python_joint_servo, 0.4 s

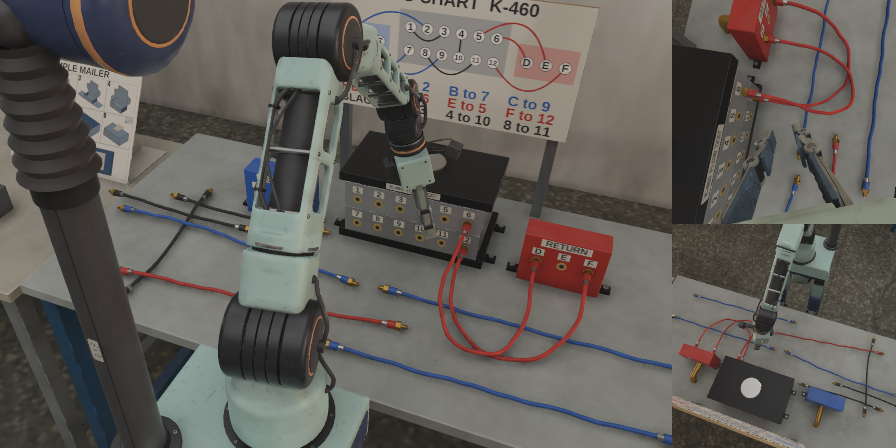R joints -9 33 -11 99 -11 43 73, 571 -62 1021, 11 -24 -96, -90 -43 0, 31. Torso joints 436. Base. Camera -427 -262 1782, 74 29 -61, 37 -93 0
arm.servo_j([-0.162, 0.580, -0.200, 1.719, -0.198, 0.744, 1.266])
arm.gripper.move(0.031)
torso.move(0.436)
base.move(0.000, 0.000, 0.000)

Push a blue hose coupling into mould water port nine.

arm.servo_j([-0.312, 0.637, -0.304, 1.694, -0.117, 0.855, 1.697])
